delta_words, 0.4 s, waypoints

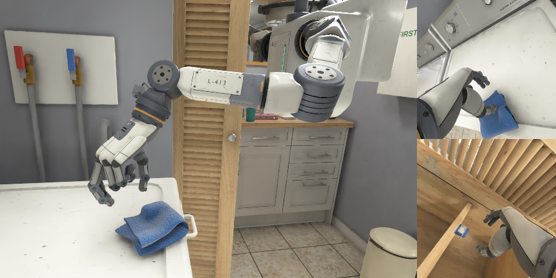R -143 86 1127, -98 12 -16, 16 1 -99, 59, tips 15 10 124, 24 84 126, 6 83 125, -10 40 66, -22 39 59. L -148 229 442, 10 99 6, 80 -11 59, 50, tips 15 -14 125, 24 -80 125, 7 -79 125, -10 -41 66, -21 -39 60. Camera 1256, 1 26 96, 100 -4 0

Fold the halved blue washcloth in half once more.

R right 0 open 1t500499500i500500500m500500500r500500500l500500500 L left 2 down 18 near 8 tipaway 4 ccw 6 tipright 4 close 10t500493500i500505500m500505500r500500500l500500500
